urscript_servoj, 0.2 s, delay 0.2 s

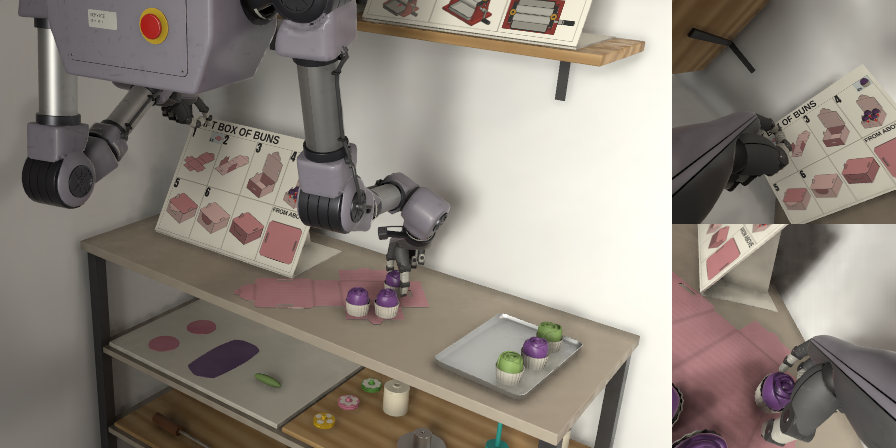R joints 8 0 73 26 -53 -46, 495 -209 31, 0 0 -100, 82 58 0, 45, tips 15 6 124, 24 87 126, 5 44 74, -11 40 66, -27 38 59. L joints -15 -2 135 -1 -67 -2, 417 265 288, 27 0 -96, -96 0 -27, 0, tips 33 -78 95, 26 -110 122, 5 -40 63, -11 -38 58, -27 -36 55. Torso joints 680. Base. Camera -981 -759 764, 84 40 -36, 44 -89 4
servoj([0.1480, 0.0052, 1.2809, 0.4570, -0.9287, -0.7957]) # right
rq_move(136) # right
set_thumb([0.015, 0.006, 0.124]) # right
set_index([0.024, 0.087, 0.126]) # right
set_middle([0.005, 0.044, 0.074]) # right
set_ring([-0.011, 0.040, 0.066]) # right
set_little([-0.027, 0.038, 0.059]) # right
servoj([-0.2588, -0.0403, 2.3477, -0.0181, -1.1649, -0.0282]) # left
rq_move(255) # left
set_thumb([0.033, -0.078, 0.095]) # left
set_index([0.026, -0.110, 0.122]) # left
set_middle([0.005, -0.040, 0.063]) # left
set_ring([-0.011, -0.038, 0.058]) # left
set_little([-0.027, -0.036, 0.055]) # left
set_torso([0.680])
set_base([0.000, 0.000, 0.0000])

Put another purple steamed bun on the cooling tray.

servoj([0.1465, 0.0033, 1.2821, 0.4520, -0.9260, -0.7920]) # right
rq_move(165) # right
set_thumb([0.015, 0.014, 0.124]) # right
set_index([0.023, 0.077, 0.126]) # right
set_middle([0.005, 0.044, 0.073]) # right
set_ring([-0.012, 0.040, 0.065]) # right
servoj([-0.2589, -0.0394, 2.3477, -0.0173, -1.1651, -0.0275]) # left
set_thumb([0.033, -0.078, 0.096]) # left
set_base([0.000, 0.000, -0.0002])
